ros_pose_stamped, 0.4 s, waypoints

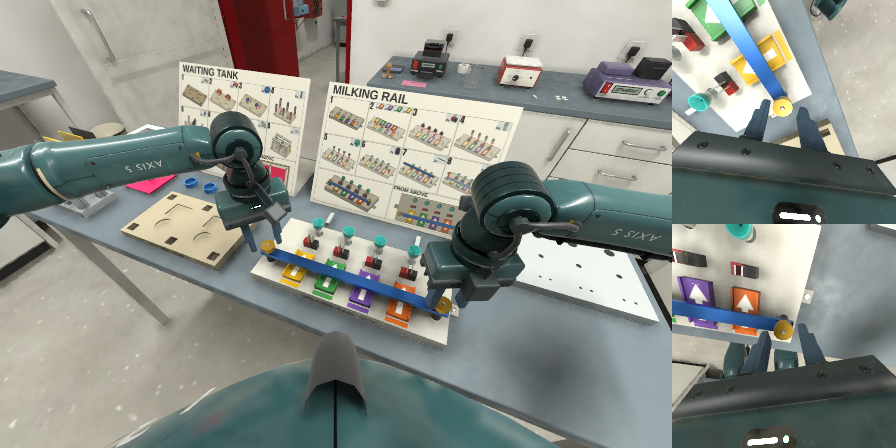R 317 -178 90, 0 0 -100, 4 -100 0, 38. L 443 137 89, 0 0 -100, -43 90 0, 38. Base. Head 0 45. Camera 111 0 471, 70 0 -71, 0 -100 0
right_pose: {position: {x: 0.3169, y: -0.1776, z: 0.0895}, orientation: {x: -1.000, y: -0.018, z: 0.001, w: 0.001}}
right_gripper: {position: 0.0383}
left_pose: {position: {x: 0.4429, y: 0.1366, z: 0.0894}, orientation: {x: -0.218, y: 0.976, z: 0.001, w: 0.000}}
left_gripper: {position: 0.0380}
base: {forward: 0.0000, left: 0.0000, turn_left: 0.000}
head: {pan: -0.002, tilt: 0.791}

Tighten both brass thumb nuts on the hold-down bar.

right_pose: {position: {x: 0.3186, y: -0.2202, z: 0.1518}, orientation: {x: -1.000, y: -0.019, z: 0.000, w: 0.001}}
left_pose: {position: {x: 0.4438, y: 0.1794, z: 0.1551}, orientation: {x: -0.218, y: 0.976, z: 0.003, w: 0.000}}
base: {forward: -0.0003, left: -0.0003, turn_left: 0.000}
